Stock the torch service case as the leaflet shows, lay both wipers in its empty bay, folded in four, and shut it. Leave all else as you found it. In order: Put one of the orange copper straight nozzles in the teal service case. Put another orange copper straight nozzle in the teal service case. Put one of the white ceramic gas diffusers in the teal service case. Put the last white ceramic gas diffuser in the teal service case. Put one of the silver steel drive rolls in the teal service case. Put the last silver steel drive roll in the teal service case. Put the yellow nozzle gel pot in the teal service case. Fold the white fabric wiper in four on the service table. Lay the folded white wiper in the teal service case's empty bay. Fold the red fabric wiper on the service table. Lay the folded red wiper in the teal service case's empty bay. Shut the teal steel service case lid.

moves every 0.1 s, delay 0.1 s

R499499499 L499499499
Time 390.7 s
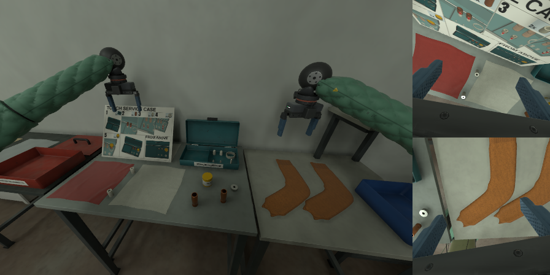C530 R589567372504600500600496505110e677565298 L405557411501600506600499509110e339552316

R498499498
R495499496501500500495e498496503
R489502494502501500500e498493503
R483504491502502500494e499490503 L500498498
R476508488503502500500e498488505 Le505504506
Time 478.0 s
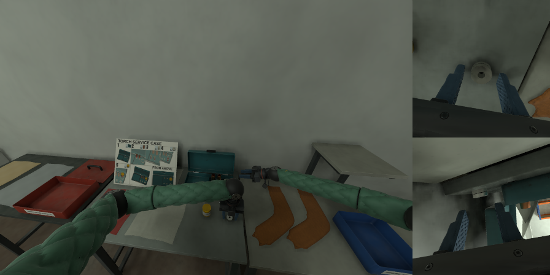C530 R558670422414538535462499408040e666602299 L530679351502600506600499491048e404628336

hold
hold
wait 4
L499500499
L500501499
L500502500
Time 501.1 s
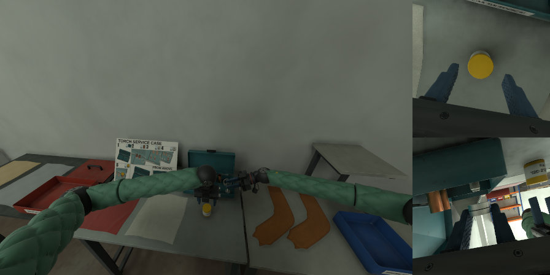C530 R530660390407538501499499400029e666598303 L501660359503598517600498490065e377617330

R499500499
R499502499
R499504499
R500505498
R500505498
R499504498
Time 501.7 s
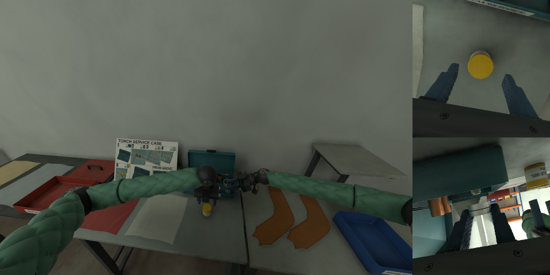C530 R530662390407538501499499400029e665599303 L501660359503598517600498490065e377617330

R499503498
R499502498
hold
R499499499
R500499499
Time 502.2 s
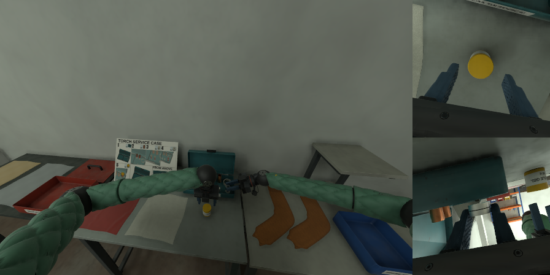C530 R530664390407538501499499400029e665600302 L501660359503598518600498490065e377617330

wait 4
R499500500
R499501500
R499502499
R499502499
R499503499
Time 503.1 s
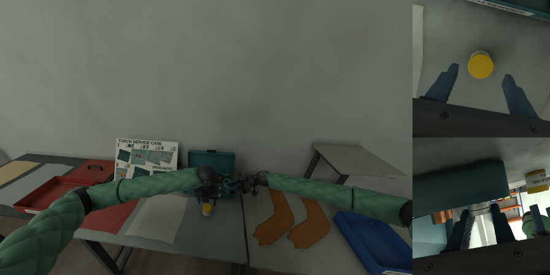C530 R530665390407538501499499400029e665601302 L501660359503598518600498490065e377617330

R499503499
R500503499
R500502499
R499502499
R498502499
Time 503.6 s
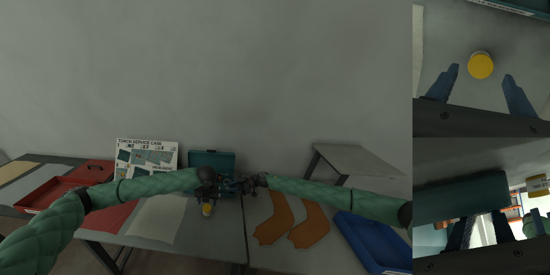C530 R531668390407538501499499400029e664602302 L501660359503598518600498490065e377617330

R498502499
hold
hold
R499499499
hold
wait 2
